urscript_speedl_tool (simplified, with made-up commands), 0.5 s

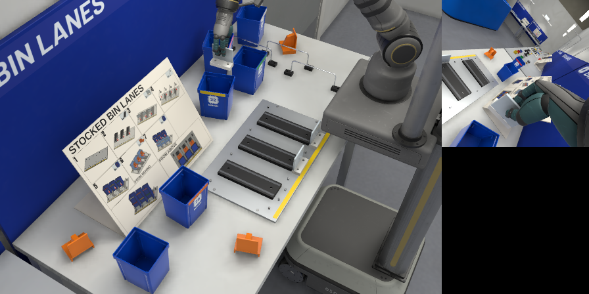R -2 884 1177, -2 100 -1, -41 -2 -91, 0, tips 13 33 104, 18 44 105, 4 44 105. Base. Camera 1159, -1 74 68, 100 1 0

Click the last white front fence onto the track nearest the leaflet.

speedl(in_tool([0.152, 0.149, 0.065, -0.03, 0.01, -0.87]), a=5)
rq_move(255)
set_thumb([0.000, 0.000, 0.000])
set_index([0.000, 0.000, 0.000])
set_middle([0.000, 0.000, 0.000])
set_base([0.000, 0.000, 0.000])
